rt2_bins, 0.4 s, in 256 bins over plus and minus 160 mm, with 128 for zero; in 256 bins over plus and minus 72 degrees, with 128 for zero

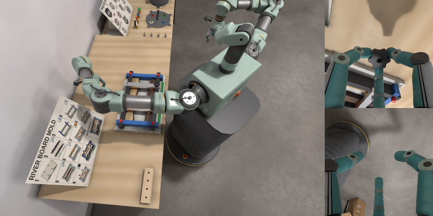R 334 -354 170, 0 0 -100, -29 -96 0, 64, tips 0 -40 147, 35 20 147, -35 20 146. L 550 470 109, 0 0 -100, 97 24 0, 28, tips 0 23 146, 19 -11 146, -18 -10 146. Base. Camera -154 519 1002, 34 -27 -90, -65 -76 -1

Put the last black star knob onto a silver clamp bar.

0 128 128 128 128 128 128 140 128 128 128 128 128 128 128 128 128 123 110 135 127 128 156 231 128 128 128 128 128 128 128 128 128 128 128 128
